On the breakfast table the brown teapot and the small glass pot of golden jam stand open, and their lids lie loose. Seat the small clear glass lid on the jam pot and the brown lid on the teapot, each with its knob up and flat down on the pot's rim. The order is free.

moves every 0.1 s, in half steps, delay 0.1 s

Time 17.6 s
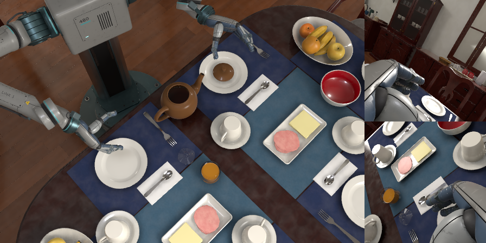C567 R436808365578543546513560421093t515490622i521603619m504605623r487605619l472601598e318769404 L531778420519535408402516485093t515510622i521397619m504395623r487394619l472398598e516801538

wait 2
Li501500500r500508502l500502501
Li502500500m501500500r500536501l501519507
Lm502500500r501558485l504543503
Li502500500r503562465l509561482
Lr504540461l509550468
Lr503518471l507528470
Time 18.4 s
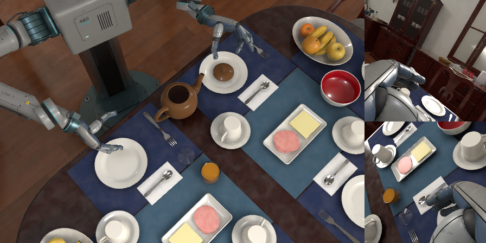C567 R436808365578543546513560421093t515490622i521603619m504605623r487605619l472601598e318769404 L531778420519535408402516485093t515510622i523397619m506395623r488451608l475440603e516801538

Lr501503489l503508483
Lr500501495l502501495
Lr500501497l501500497
L503498500496500499500
L508496499491500498500
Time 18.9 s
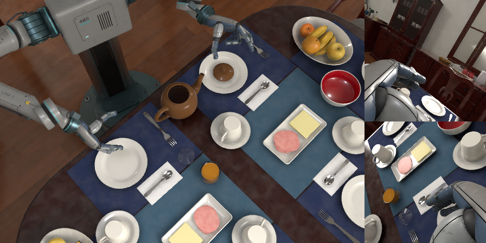C567 R436808365578543546513560421093t515490622i521603619m504605623r487605619l472601598e318769404 L531778420519534408402516485093t515510622i524397619m506395623r491468580l482467572e516801538

L514496499488500495500
L518494500484500494500r500500499e493512512
L521494502480500493500e490518515
L522494505475500492500e487522518
L521494510473502488500e482522527
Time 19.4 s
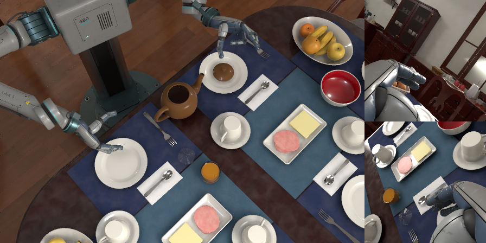C567 R436808365578543546513560421093t515490622i521603619m504605623r487605619l472601598e318769404 L536776420521519404403518483093t515510622i524397619m506395623r491469579l482467571e514804540

L520498514475504487500e478522529
L519506518476506485500e474522533
L513510522480510483500e469518540
L506520524487512481500e465512541
L498530524493516481500e461504546
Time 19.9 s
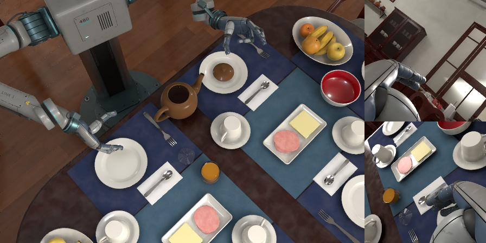C567 R436808365578543546513560421093t515490622i521603619m504605623r487605619l472601598e318769404 L540777425515496401406529484093t515510622i524397619m506395623r491469579l482467571e508810549

L491542524500520482500e457496550
L485558524511522483500e455486551
L481570526520524486500e453478547
L480584527530524489500e454468542
L480596530538522493500e455460541
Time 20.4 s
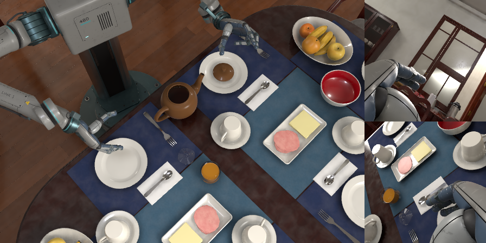C567 R436808365578543546513560421093t515490622i521603619m504605623r487605619l472601598e318769404 L535793432495505400410544507093t515510622i524397619m506395623r491469579l482467571e496808562

L480604536544520498500e458452535
L484610544550518500500e461446527
Re500500500 L489608553553514503500e462444523
L494602560554508504500
L498592564551504504500e471444512
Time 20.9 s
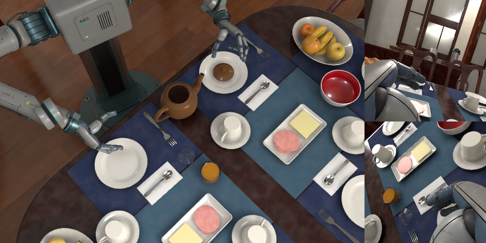C567 R436808365578543546513560421093t515490622i521603619m504605623r487605619l472601598e318769404 L530824444480548415414533538093t515510622i524397619m506395623r491469579l482467571e485795571

L500580562546502505500e476458506
L504566561541500504500e482460500
L505550554536500501500e484464500
L504534542527498502500e490472497
L504524529517498501500
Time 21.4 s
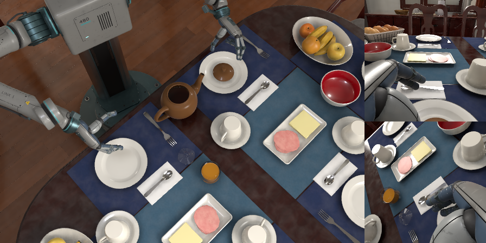C567 R436808365578543546513560421093t515490622i521603619m504605623r487605619l472601598e318770404 L531843462478576439413513548093t515510622i524397619m506395623r491469579l482467571e478782572

L501512514510500501500
L500504506
L500500500
hold
hold
L499516486t500490500i500508503m500509500e523486488
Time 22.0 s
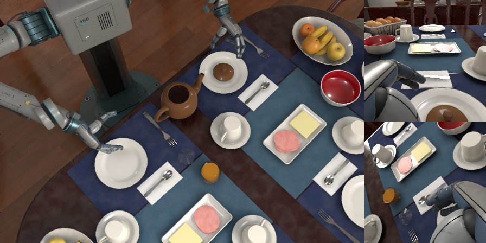C567 R436808365578543546513560421093t515490622i521603619m504605623r487605619l472601598e318770404 L531846465478580444413509548093t515510622i524397619m506395623r491469579l482467571e477780572

L496532473t500488500i500510503m500512500e541494479
L494540466t500489500m500512500e539536488
L496540465t500489500i500511502m500512500e530568499
L497534469t500488500i500512501m500512500
L496530473i500511501m500512500
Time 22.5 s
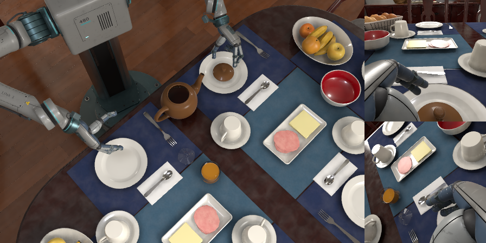C567 R436808365578543546513560421093t515490622i521603619m504605623r487605619l472601598e318769404 L530854458477580444413509548074t515497622i524408622m506409623r491469579l482467571e486786569

L497524479t500493500i500512500m500512500
L497518485t500495500i500510500m500505500
L498510493t500495500i500504500m500505500
Lt500494500i500503500m500503500
Lt500501500i499503500
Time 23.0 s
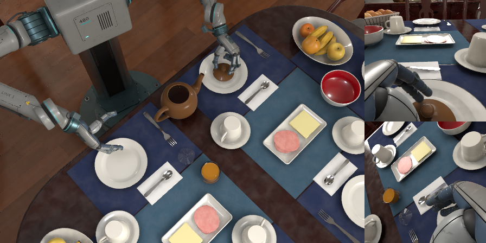C567 R436808365578543546513560421093t515490622i521603619m504605623r487605619l472601598e318769404 L530860453478580444413509548046t515485622i524424623m506423623r491469579l482467571e489796568

Lt501489498i499510499m500509498r500501496l501501498
Lt500498500i500501500m500501500r500500499l501500500
Lt500491500i500505500m500506500
L500498500t499490501i500510500m500510501
Lt499489500
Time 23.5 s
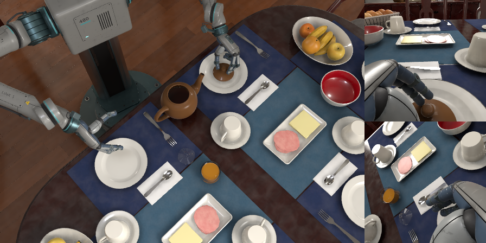C567 R436808365578543546513560421093t515490622i521603619m504605623r487605619l472601598e318769404 L529860453478580444413509548034t516478622i524429623m506429623r491469578l482468570e489796568

L500498500t500490500i500506500m500505500l500500501
Lt500498499m500503499
Lt501492497i500502500m500506498r500501498l501500499
Lt501491496m500507497r500501496l501501497
Lt501490496i499503499l502501496
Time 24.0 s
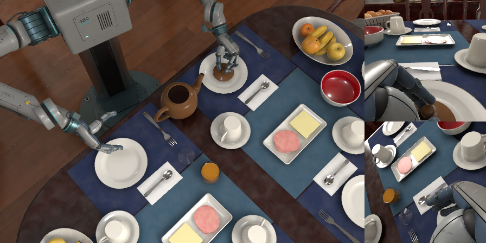C567 R436808365578543546513560421093t515490622i521603619m504605623r487605619l472601598e318769404 L529859453478580444413509548017t515469622i524439623m506436624r491469578l482468570e489796568

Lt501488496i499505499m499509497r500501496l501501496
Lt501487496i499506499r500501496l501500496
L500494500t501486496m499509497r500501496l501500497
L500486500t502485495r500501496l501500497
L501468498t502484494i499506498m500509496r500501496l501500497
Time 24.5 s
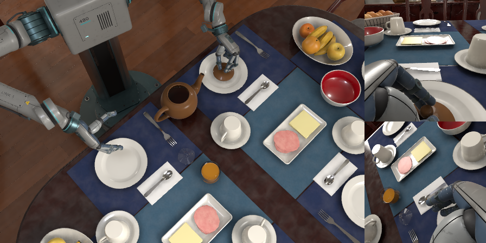C567 R436808365578543546513560421093t515490622i521603619m504605623r487605619l472601598e318769404 L529859453478580444413509548013t515468622i523441622m506438623r492470572l483469564e489795568

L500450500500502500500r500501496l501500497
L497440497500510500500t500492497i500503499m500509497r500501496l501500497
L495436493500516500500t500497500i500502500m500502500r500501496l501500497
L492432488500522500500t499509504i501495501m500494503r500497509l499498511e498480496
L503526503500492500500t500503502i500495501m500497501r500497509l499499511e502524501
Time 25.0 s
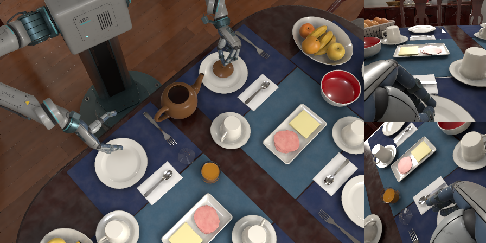C567 R436808365578543546513560421093t515490622i521603619m504605623r487605619l472601598e318769404 L529845453474580446416509554000t516456618i523445621m506447620r492472567l483469559e488784568

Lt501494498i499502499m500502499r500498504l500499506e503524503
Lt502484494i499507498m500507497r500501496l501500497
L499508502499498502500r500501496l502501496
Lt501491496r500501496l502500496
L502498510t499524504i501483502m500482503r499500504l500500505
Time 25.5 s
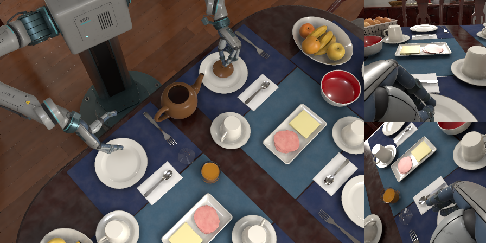C567 R436808365578543546513560421093t515490622i521603619m504605623r487605619l472601598e318769404 L529848453476580445414509551000t516453618i523444621m506447620r492470572l483469565e488787568

L508496528500498500500t499532504i502478501m501476502l500499505
L512494542i501479501m500478502r499498506
L513492550500496500500t499517501i500488500m500486501r500499502l500499502
L516490550i499495500m499494500r500499501l500499502
L512492542500498500500m500497500l500499502
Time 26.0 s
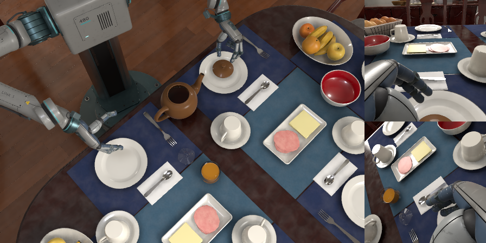C567 R436808365578543546513560421093t515490622i521603619m504605623r487605619l472601598e318769404 L531847461477580445413509549045t515483622i524422623m507423623r491469578l483468568e482781571

L509496526l500499502
L504500511
Ll500500501
hold
hold
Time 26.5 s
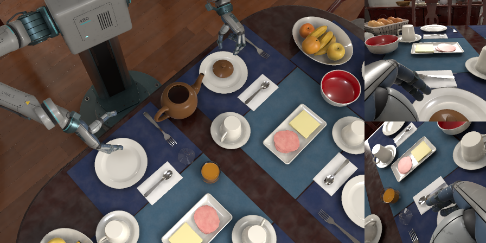C567 R436808365578543546513560421093t515490622i521603619m504605623r487605619l472601598e318769404 L533846467477580444413509548050t515485622i524420623m507420623r491468579l482468570e476784574

L496514489t500495500i500505500m500505500
L491532479
L488540471i500505500m500505500e538490483
L486540470e530530489
L488536474e518550500
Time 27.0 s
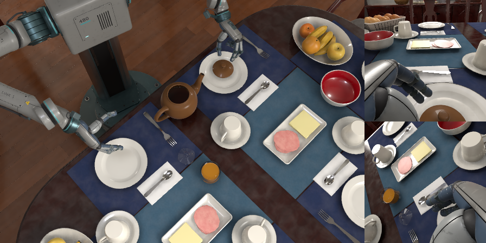C567 R436808365578543546513560421093t515490622i521603619m504605623r487605619l472601598e318769404 L531853462477580444413509549041t515481622i524425623m506425623r491468579l482468570e482781571

L490530478t500503500e512554502
L493522484t501496499i500504500m500504500r500501498l500500499e507542501
L495518488500500500500t500498500i500501500m499500500r500500499l500500501e504530501
L498510493t501492498i500504499m500504499r500501498l501500500e503516500
Lt499500500i500498500m500498500r500499500l500500501e501508498
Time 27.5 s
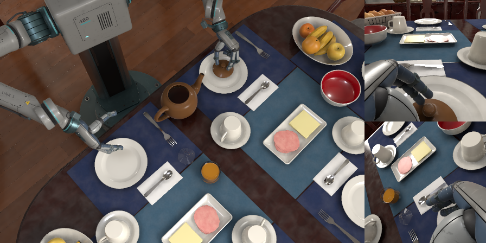C567 R436808365578543546513560421093t515490622i521603619m504605623r487605619l472601598e318769404 L529860457477580444413509548036t515479622i524428623m506427623r491469578l482468570e485793570

Lt500501500r500500499
Lr500499500
Lt500495500i500505500m500506500r500501500
Lt500489500i500512500m500512500
L500498500t500488500m500512500
Lt500495500i500505500m500502500
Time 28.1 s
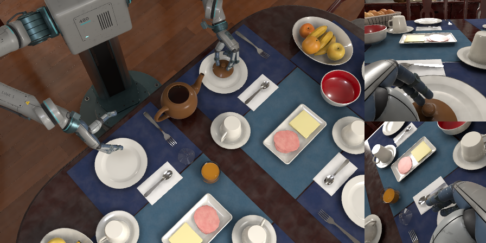C567 R436808365578543546513560421093t515490622i521603619m504605623r487605619l472601598e318769404 L529860457478580444413509548028t515474622i524431623m506432623r491469578l481468570e486794570

L499498502t500497499m500500499r500500498l501500499
Lt500497498i499499499m500500498r500501496l502500497
Lt500492497i499504499m500506498l502501496
Lt500492498i499505499r500501496l502501496
Lr500501496l502501496
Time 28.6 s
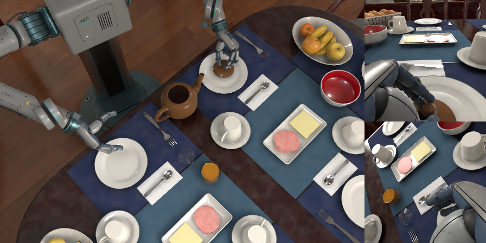C567 R436808365578543546513560421093t515490622i521603619m504605623r487605619l472601598e318769404 L529859458478580444413509548016t515467621i523437623m507436622r491470576l483468567e485794570

Lt501491498i500505499m499506499r500501496l501501496
Lt501490497r500501496l501501496
Lt502488496i499506499m499507498r500501496l501500497
Lt502487495r500501496l501500497
L500496500t502486495i499507499m500508497r500501496
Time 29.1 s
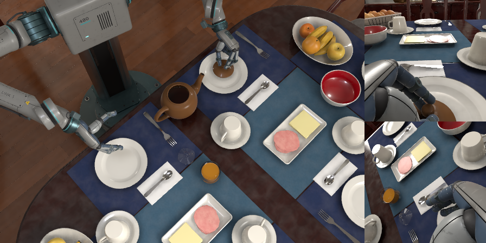C567 R436808365578543546513560421093t515490622i521603619m504605623r487605619l472601598e318769404 L529859458478580444413509548014t515467621i524438623m506437623r492471571l484470561e485794570

L500488500t502485494m500509496r500501496
L500468500t502487495m500507497r500500496l500499499
L498448499t502488496i499505499l500499499
L497436495500508500500t502487495l500499499
L495434490500516500500t502485494i499506498m499508497r500500497e497462497
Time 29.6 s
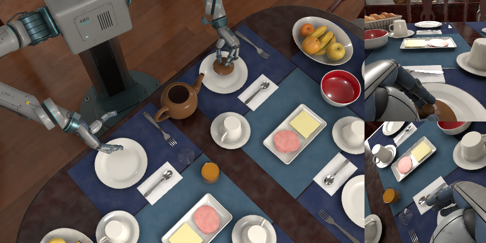C567 R436808365578543546513560421093t515490622i521603619m504605623r487605619l472601598e318769404 L529852458478580444413509548013t515466621i524439623m507438622r492472567l484469558e484790571

L493432486500522500500t502483493i499508498e496502502
L479426475499530502500t502482492m499509496
L463426463499536502500t502483493r500499498
L453440450498536499500
L447456442500536500500
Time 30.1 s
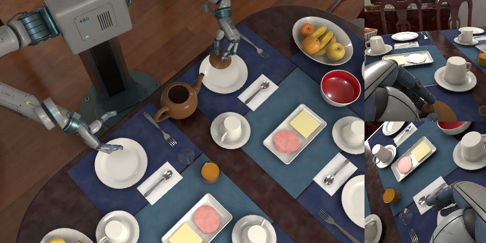C567 R436808365578543546513560421093t515490622i521603619m504605623r487605619l472601598e318769404 L524833452465580451427509568012t516465621i524438623m506438622r492472565l483469557e485789570

L439470436499538502500
L436480433499538502500
L438492434500534500500
L439500438500528500500
L447504448499520502500
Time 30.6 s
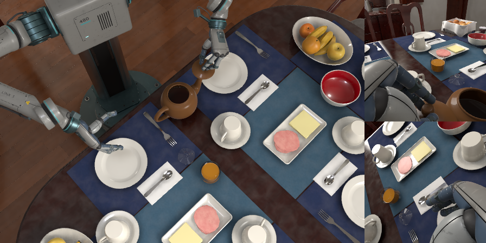C567 R436808365578543546513560421093t515490622i521603619m504605623r487605619l472601598e318769404 L507825435450580466454509588012t516465621i524438623m506438622r492471565l483469557e502792558

L460504461499512502500
L478502479500506500500
hold
hold
hold
